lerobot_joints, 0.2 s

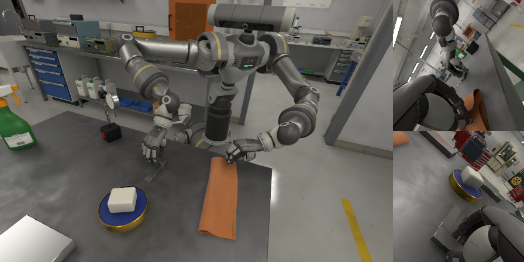R joints 79 104 -85 127 36 -61 97, 454 -505 14, 3 -2 -100, 63 -77 4, 15, tips 12 25 105, 18 52 106, 3 53 105, -11 53 101, -24 49 92. L joints 90 -4 -84 61 125 -48 -80, 566 -275 31, -4 -47 -88, 42 79 -44, 0, tips 17 -31 105, 18 -40 100, 4 -40 100, -11 -55 102, -23 -59 92. Torso joints 181. Camera 953 -603 453, -76 37 -53, 40 91 6
{"right_j1.pos": 78.7, "right_j2.pos": 104.1, "right_j3.pos": -84.6, "right_j4.pos": 126.8, "right_j5.pos": 35.6, "right_j6.pos": -61.3, "right_j7.pos": 97.3, "right_grip.pos": 19, "right_thumb_x.pos": 11.9, "right_thumb_y.pos": 24.8, "right_thumb_z.pos": 104.5, "right_index_x.pos": 18.4, "right_index_y.pos": 52.4, "right_index_z.pos": 105.8, "right_middle_x.pos": 2.8, "right_middle_y.pos": 52.6, "right_middle_z.pos": 104.9, "right_ring_x.pos": -10.6, "right_ring_y.pos": 53.0, "right_ring_z.pos": 101.2, "right_little_x.pos": -23.6, "right_little_y.pos": 48.6, "right_little_z.pos": 91.9, "left_j1.pos": 90.3, "left_j2.pos": -3.7, "left_j3.pos": -83.8, "left_j4.pos": 61.2, "left_j5.pos": 125.4, "left_j6.pos": -47.5, "left_j7.pos": -80.2, "left_grip.pos": 0, "left_thumb_x.pos": 17.3, "left_thumb_y.pos": -30.5, "left_thumb_z.pos": 105.2, "left_index_x.pos": 18.0, "left_index_y.pos": -40.3, "left_index_z.pos": 100.3, "left_middle_x.pos": 3.5, "left_middle_y.pos": -39.6, "left_middle_z.pos": 99.8, "left_ring_x.pos": -10.7, "left_ring_y.pos": -55.0, "left_ring_z.pos": 102.0, "left_little_x.pos": -23.4, "left_little_y.pos": -59.3, "left_little_z.pos": 92.2, "t1.pos": 181.4}

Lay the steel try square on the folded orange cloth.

{"right_j1.pos": 78.7, "right_j2.pos": 104.1, "right_j3.pos": -84.5, "right_j4.pos": 126.9, "right_j5.pos": 35.6, "right_j6.pos": -61.4, "right_j7.pos": 97.3, "right_grip.pos": 0, "right_thumb_x.pos": 12.6, "right_thumb_y.pos": 41.7, "right_thumb_z.pos": 99.3, "right_index_x.pos": 17.0, "right_index_y.pos": 43.1, "right_index_z.pos": 102.7, "right_middle_x.pos": 3.0, "right_middle_y.pos": 47.6, "right_middle_z.pos": 102.9, "right_ring_x.pos": -10.5, "right_ring_y.pos": 51.6, "right_ring_z.pos": 100.9, "right_little_x.pos": -23.5, "right_little_y.pos": 48.6, "right_little_z.pos": 91.9, "left_j1.pos": 89.3, "left_j2.pos": -3.5, "left_j3.pos": -83.5, "left_j4.pos": 60.4, "left_j5.pos": 125.2, "left_j6.pos": -48.1, "left_j7.pos": -81.5, "left_grip.pos": 0, "left_thumb_x.pos": 17.4, "left_thumb_y.pos": -35.5, "left_thumb_z.pos": 103.9, "left_index_x.pos": 17.2, "left_index_y.pos": -35.1, "left_index_z.pos": 97.5, "left_middle_x.pos": 3.6, "left_middle_y.pos": -39.7, "left_middle_z.pos": 99.8, "left_ring_x.pos": -10.7, "left_ring_y.pos": -55.1, "left_ring_z.pos": 101.9, "left_little_x.pos": -23.4, "left_little_y.pos": -59.5, "left_little_z.pos": 92.2, "t1.pos": 181.5}
